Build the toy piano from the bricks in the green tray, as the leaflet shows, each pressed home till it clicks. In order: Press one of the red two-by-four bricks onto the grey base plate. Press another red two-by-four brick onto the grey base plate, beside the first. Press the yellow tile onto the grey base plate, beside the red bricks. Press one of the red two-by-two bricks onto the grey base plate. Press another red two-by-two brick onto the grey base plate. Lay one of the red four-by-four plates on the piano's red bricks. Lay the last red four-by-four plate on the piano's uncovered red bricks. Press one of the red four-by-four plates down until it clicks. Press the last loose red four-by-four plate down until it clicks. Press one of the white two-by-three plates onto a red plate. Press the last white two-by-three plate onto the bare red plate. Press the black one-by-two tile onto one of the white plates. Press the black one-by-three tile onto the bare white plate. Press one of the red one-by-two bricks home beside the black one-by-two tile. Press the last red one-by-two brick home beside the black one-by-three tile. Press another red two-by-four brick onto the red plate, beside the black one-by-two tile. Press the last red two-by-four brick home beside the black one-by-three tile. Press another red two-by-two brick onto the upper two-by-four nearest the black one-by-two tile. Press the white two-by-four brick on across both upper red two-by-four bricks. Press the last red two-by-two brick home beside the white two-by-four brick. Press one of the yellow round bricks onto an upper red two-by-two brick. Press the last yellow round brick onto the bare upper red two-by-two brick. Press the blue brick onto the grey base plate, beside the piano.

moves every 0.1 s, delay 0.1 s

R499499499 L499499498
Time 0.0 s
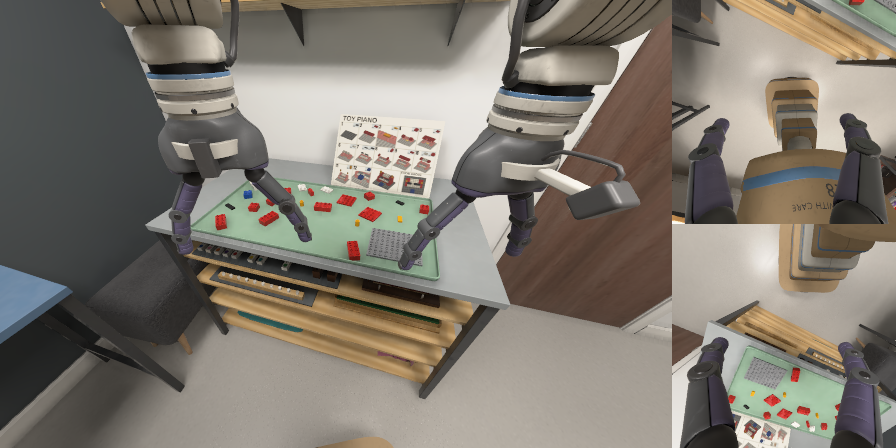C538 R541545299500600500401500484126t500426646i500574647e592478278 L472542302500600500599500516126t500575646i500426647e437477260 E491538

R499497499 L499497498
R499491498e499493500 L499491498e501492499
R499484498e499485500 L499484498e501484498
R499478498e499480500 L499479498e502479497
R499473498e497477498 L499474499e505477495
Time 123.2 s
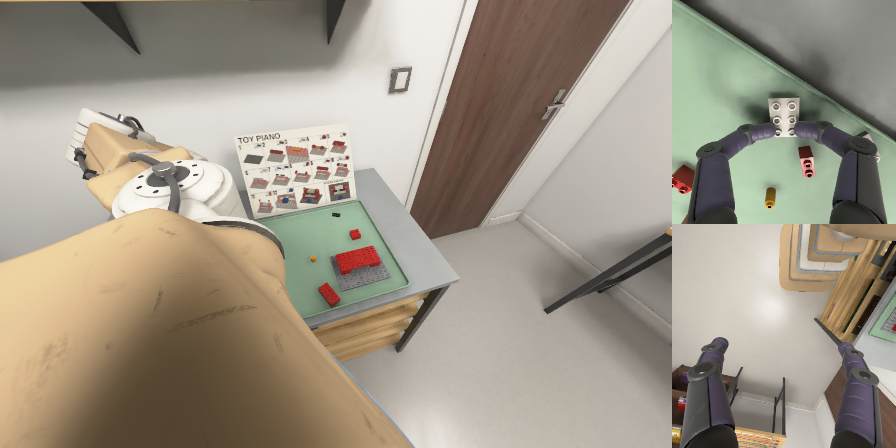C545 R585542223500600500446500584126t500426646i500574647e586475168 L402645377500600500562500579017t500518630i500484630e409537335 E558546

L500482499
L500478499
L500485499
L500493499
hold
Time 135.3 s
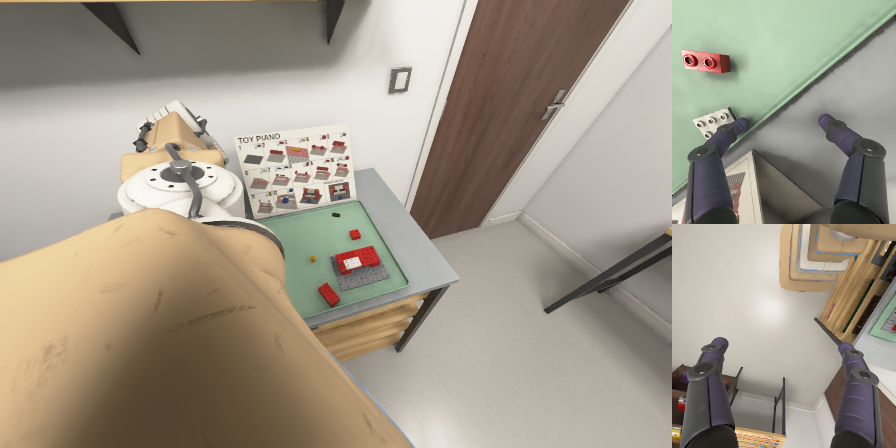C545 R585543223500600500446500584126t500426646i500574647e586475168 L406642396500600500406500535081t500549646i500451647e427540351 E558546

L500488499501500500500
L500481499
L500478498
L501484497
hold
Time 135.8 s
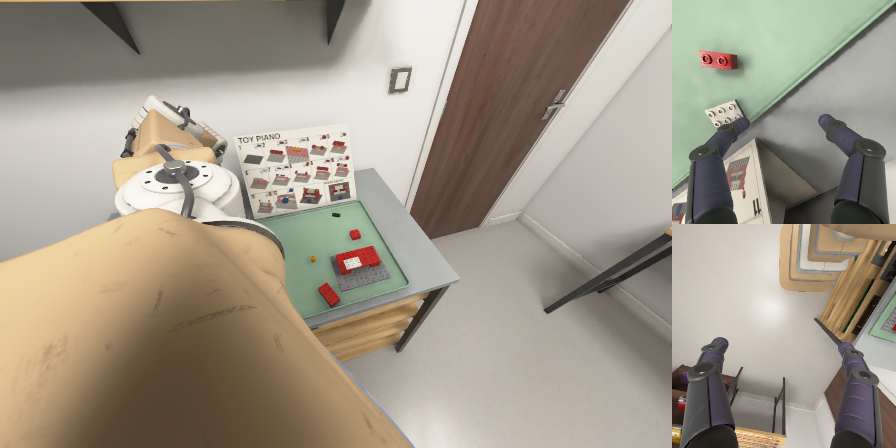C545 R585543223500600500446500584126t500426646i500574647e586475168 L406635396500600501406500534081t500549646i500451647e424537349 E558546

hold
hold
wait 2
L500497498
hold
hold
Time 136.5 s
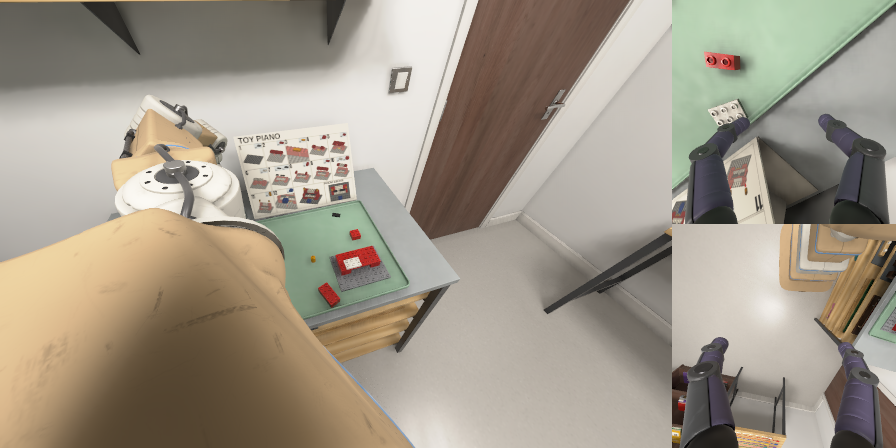C545 R585543223500600500446500584126t500426646i500574647e586475168 L406635396500600500406500535081t500549646i500451647e424537349 E558546

hold
L500498497
L500499496
hold
L500500498
hold
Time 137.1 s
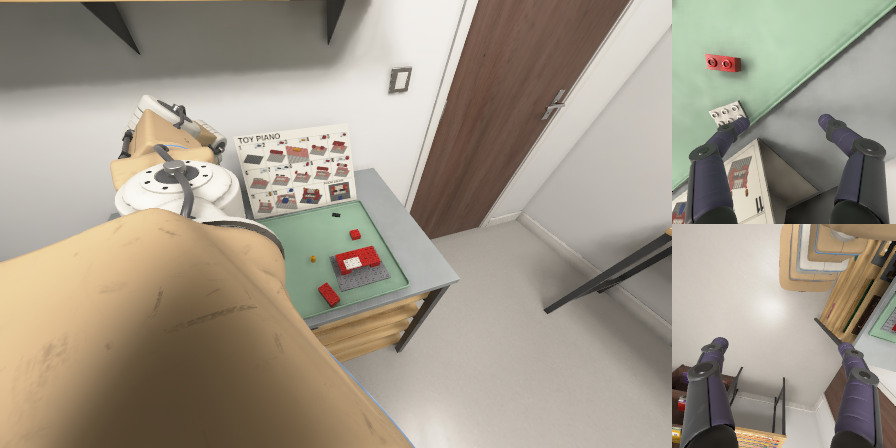C545 R585543223500600500446500584126t500426646i500574647e586475168 L406636396500600500406500535081t500549646i500451647e423537348 E558546

hold
L500498498500501500500
hold
L500499499
L499504499
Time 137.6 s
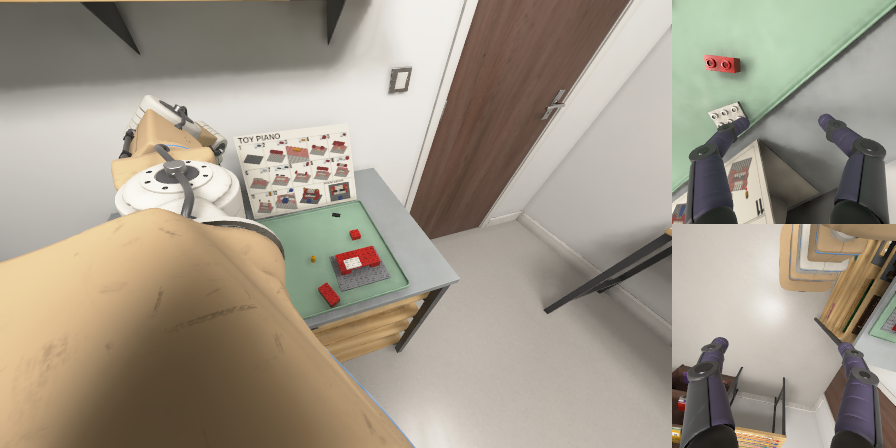C545 R585543223500600500446500584126t500426646i500574647e586475168 L406636396500600500406500535081t500549646i500451647e424537349 E558546

L499510499
L500512499
L500511499
L500507498
L500503497500500499500
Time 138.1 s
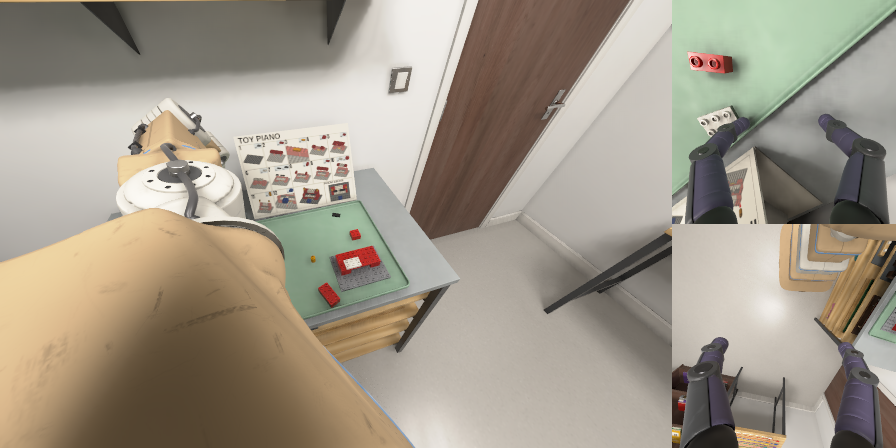C545 R585543223500600500446500584126t500426646i500574647e586475168 L406642396500600500406500535081t500549646i500451647e427539350 E558546

hold
hold
Li500499500
hold
L500498499
L500493499501499502500
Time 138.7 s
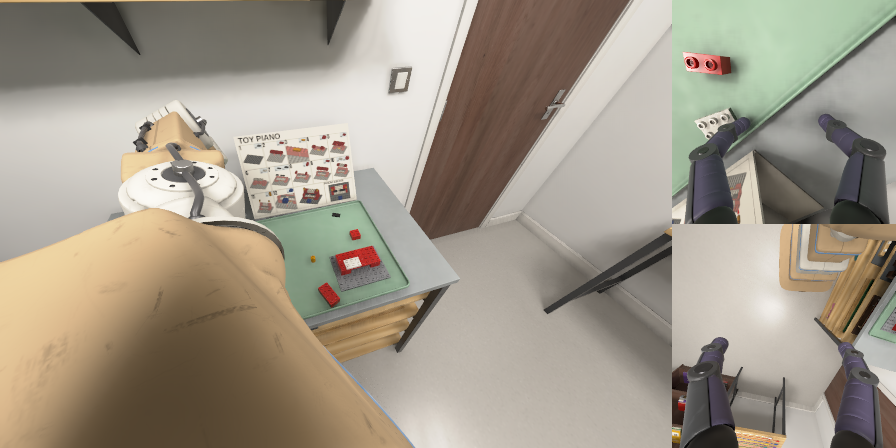C545 R585543223500600500446500584126t500426646i500574647e586475168 L406643396501600499406501535081t500549646i500452647e427540351 E558546

L500487499
L500481498
L500478497
L501485497
hold
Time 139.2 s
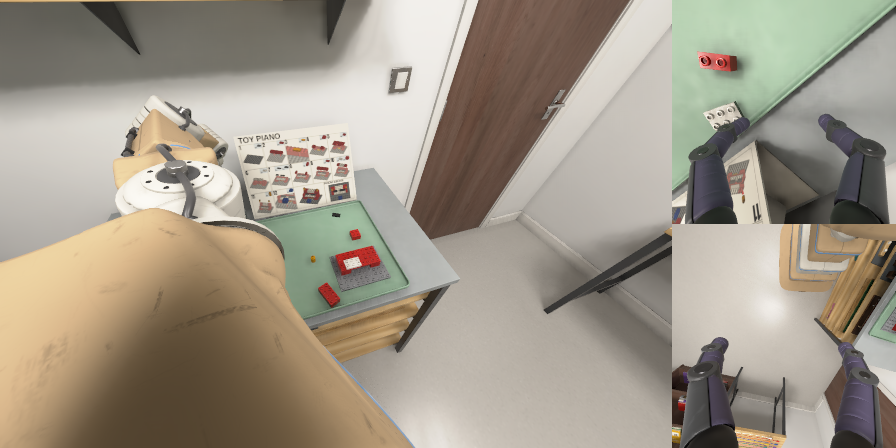C545 R585543223500600500446500584126t500426646i500574647e586475168 L406635396500600501406499534081t500549646i500451647e423537348 E558546

L500497498
hold
hold
hold
L500499499
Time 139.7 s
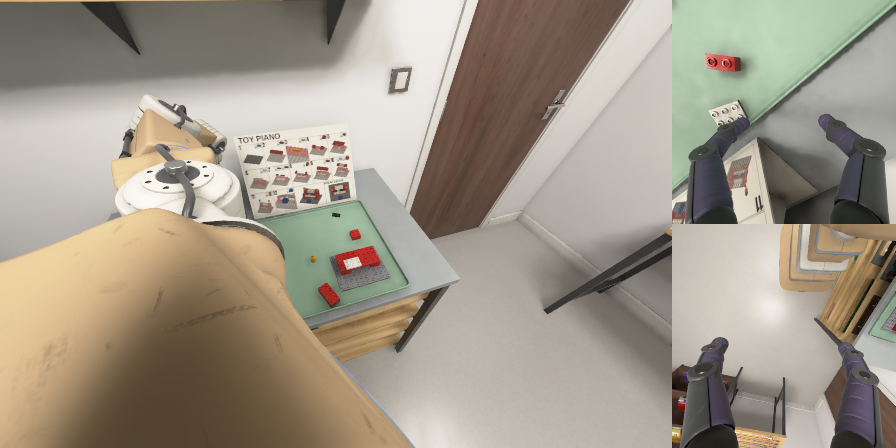C545 R585543223500600500446500584126t500426646i500574647e586475168 L406635396499600500406499534081t500549646i500451647e423537348 E558546

L500500499
L500500498
hold
hold
hold
L501505499500500499500
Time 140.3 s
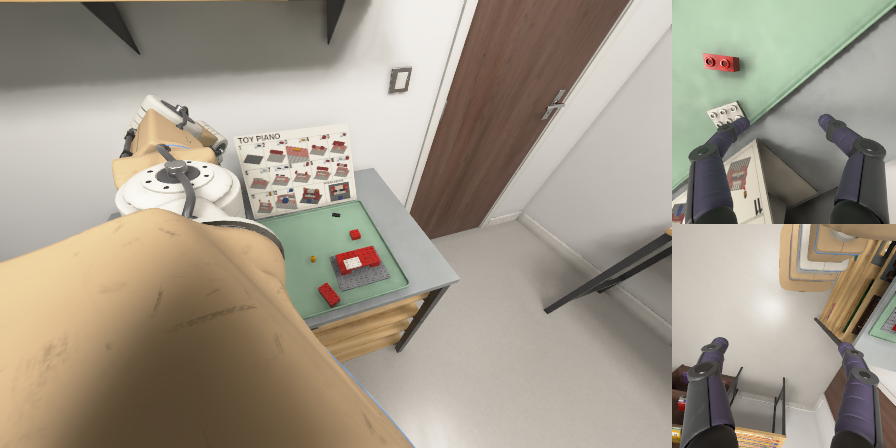C545 R585543223500600500446500584126t500426646i500574647e586475168 L406636396499600500406499535081t500549646i500451647e424537349 E558546

L501512499
L501513499
L501511498
L500507497
L500502497
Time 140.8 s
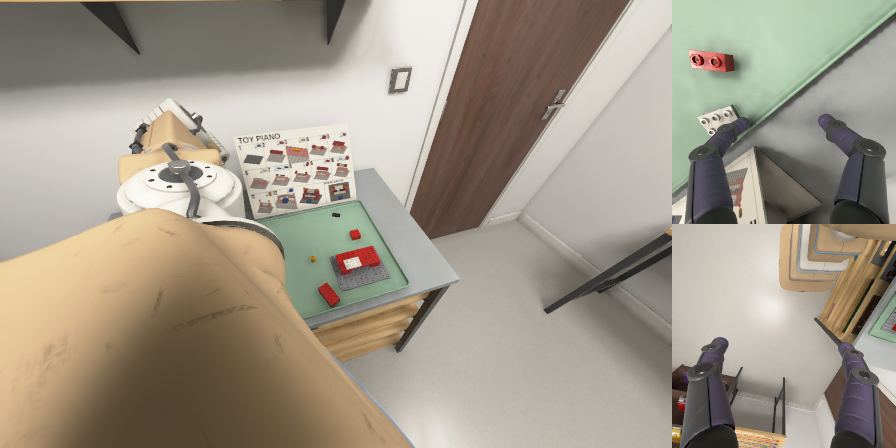C545 R585543223500600500446500584126t500426646i500574647e586475168 L406642396500600500406500535081t500549646i500451647e427539350 E558546

L500500498
hold
hold
L499494499
L499487499
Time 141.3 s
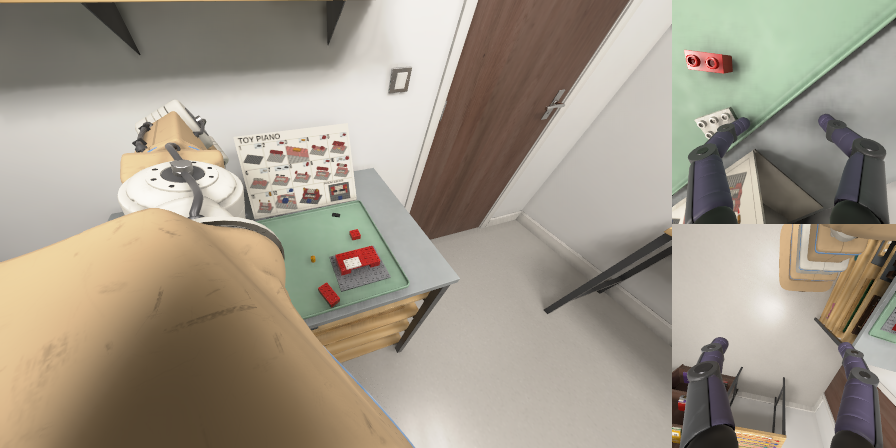C545 R585543223500600500446500584126t500426646i500574647e586475168 L406642396501600500406501534082t500549646i500451647e426539350 E558546

L500481498
L501478497
L501484497
hold
L500497499
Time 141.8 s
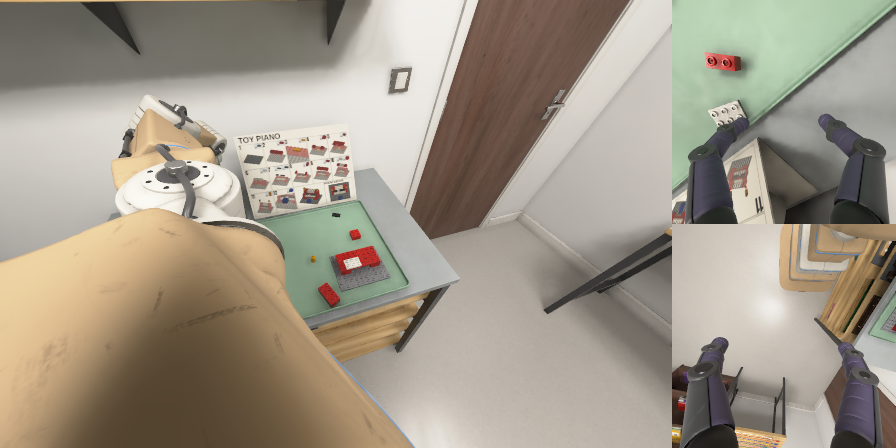C545 R585543223500600500446500584126t500426646i500574647e586475168 L406635396500600500406500535082t500549646i500451647e423537349 E558546

hold
hold
hold
L500499497
L500500498
L500500498
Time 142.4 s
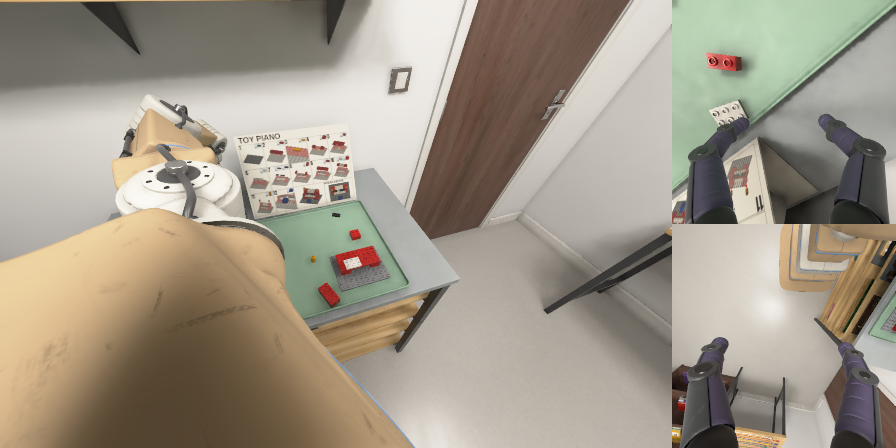C545 R585543223500600500446500584126t500426646i500574647e586475168 L406635396500600500406500534082t500549646i500451647e424537349 E558546

hold
L499498498500500501500
hold
hold
L501505499
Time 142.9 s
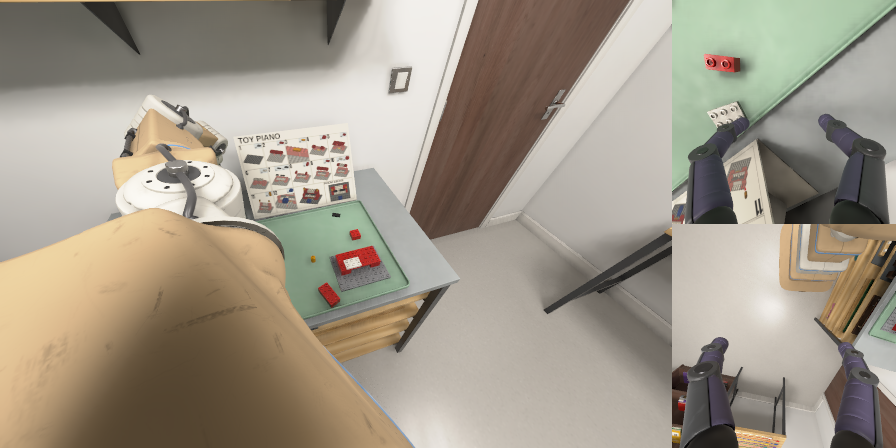C545 R585543223500600500446500584126t500426646i500574647e586475168 L406636396499600500406499535082t500549646i500451647e424537349 E558546

L501511500501500499500
L500512499
L500511498
L501507498
L500503498500500500500
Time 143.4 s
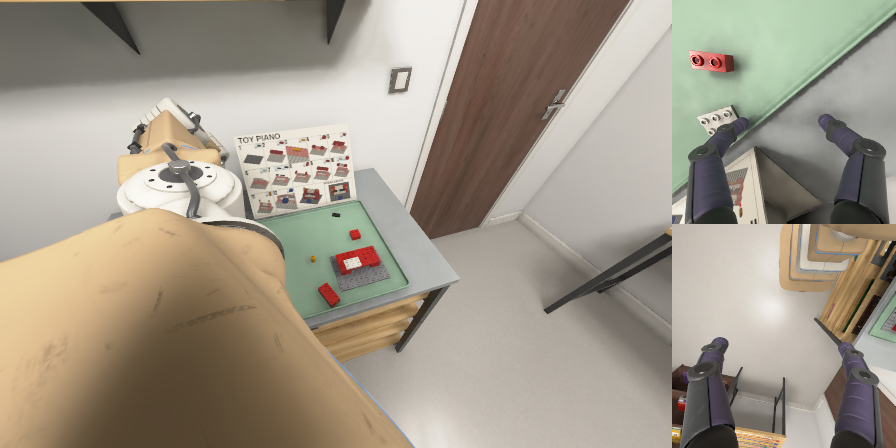C545 R585543223500600500446500584126t500426646i500574647e586475168 L406642396500600500406500535082t500549646i500451647e426539350 E558546

hold
L500499498
hold
hold
L500494499501500501500
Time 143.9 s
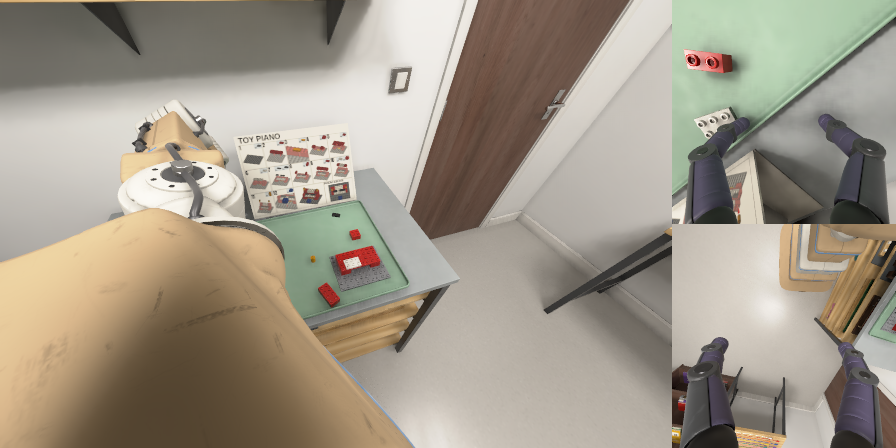C545 R585543223500600500446500584126t500426646i500574647e586475168 L406643396501600500406501535081t500549646i500451646e427539351 E558546

L500487499
L500481498
L500478497
L500484497
hold
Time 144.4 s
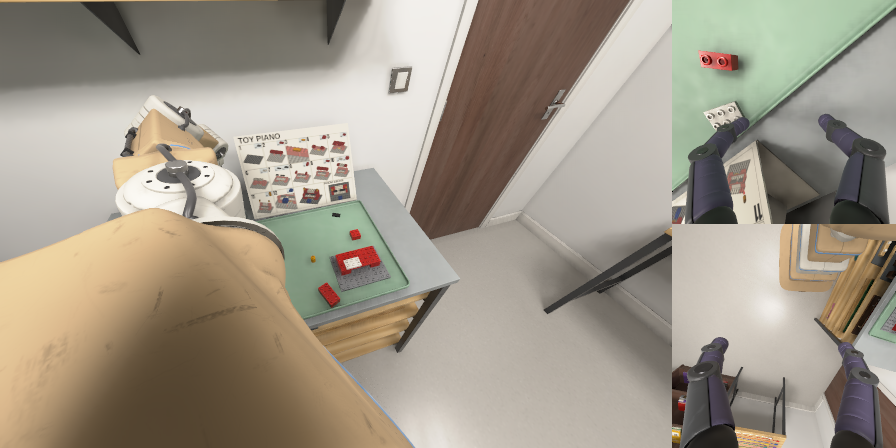C545 R585543223500600500446500584126t500426646i500574647e586475168 L406636396500600501406500534082t500549646i500451647e423537348 E558546

hold
hold
L503497493500509500500t500495499i500506499
L506496487499519500500t500489492i500512491
L509495482499526500500t500489490i500512490
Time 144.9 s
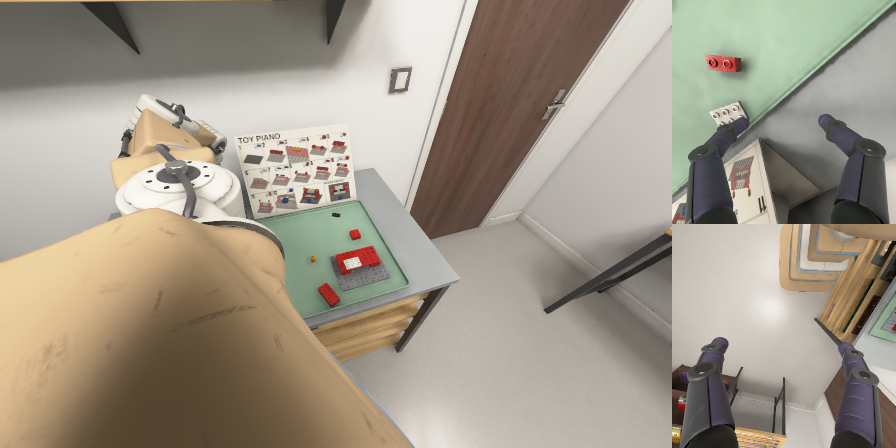C545 R585543223500600500446500584126t500426646i500574647e586475168 L407635394500600500410500543077t500547646i500453646e421536346 E558546

L512495479500531500500t500491490i500513486e483485487
L514495481500535500500t500490490i500511490e487487489
L514496484500535500500t500491493i500504494
L513497488500534499500i500503498
L511497491499534499500i500502499
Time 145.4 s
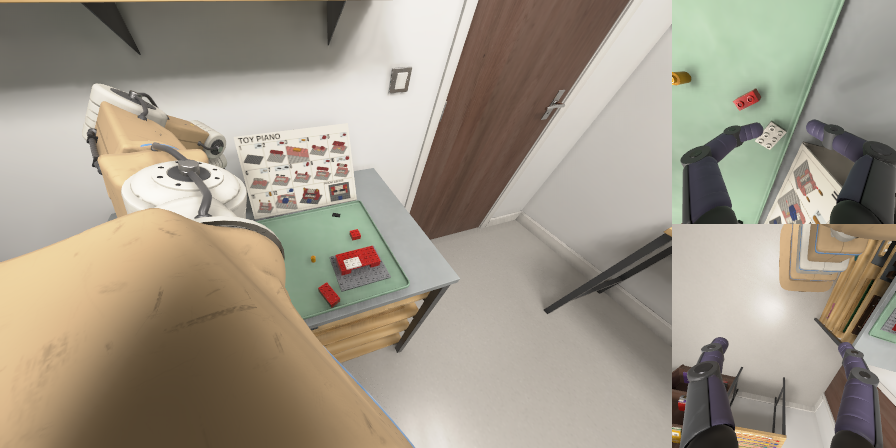C545 R585543223500600500446500584126t500426646i500574647e586475168 L414634386499600500451499587042t500529631i500470631e414530341 E558546

L511498494499535499500t500501504i500505498
L511498495500534500500t500500504i500514495
L510499497500534500500t500501500i500501500
L509499499500535500500t500498497
L509500501500534499500
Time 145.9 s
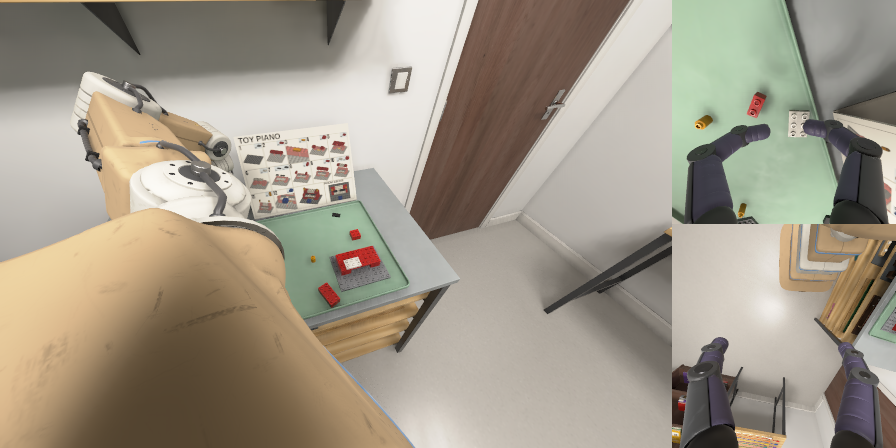C545 R585543223500600500446500584126t500426646i500574647e586475168 L420633384499600500514500599034t500529633i500478629e416527342 E558546

L509501502500534499500
L508502502500533500500
L507502504500534500500
L506502504500535500500e505506505
L505503504500535500500
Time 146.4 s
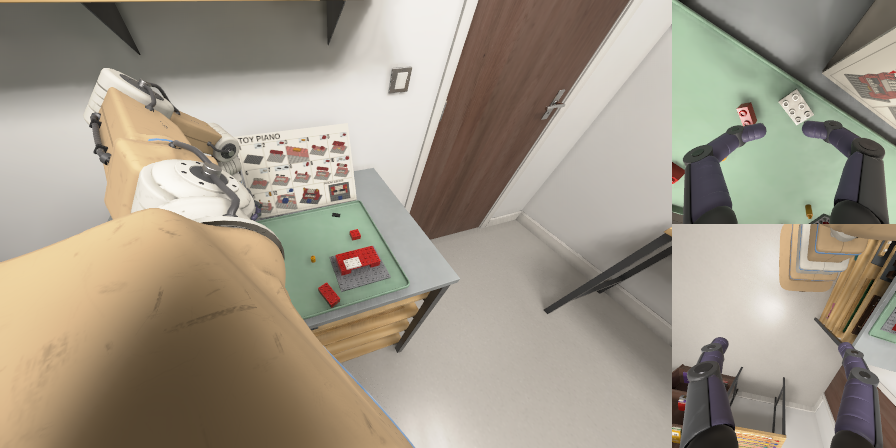C545 R585543223500600500446500584126t500426646i500574647e586475168 L424635386500600499571501571037t500527630i500474630e419528345 E558546

L504505504501535500500
L503506504501534500500
L502505503500534500500
L500503501500533500500
L499502500500525500500
